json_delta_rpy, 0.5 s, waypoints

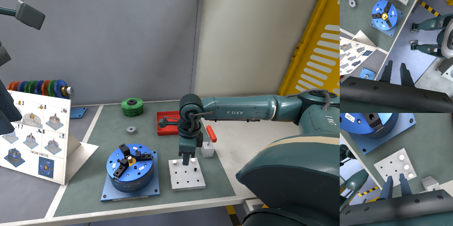R 347 -311 87, 0 1 -100, 70 -71 0, 20. L 398 31 380, 0 0 -100, -96 27 0, 22. Base. Head -37 34. Camera 99 -54 521, 66 -50 -57, -60 -80 0

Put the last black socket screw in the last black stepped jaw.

{"right": {"position": {"x": -26.0, "y": -32.0, "z": -23.4}, "rotation": {"roll": 0.0, "pitch": -0.1, "yaw": -4.9}}, "left": {"position": {"x": 0.4, "y": 0.1, "z": -0.3}}, "base": {"forward": 0.1, "left": -0.2, "turn_left": 0.0}}
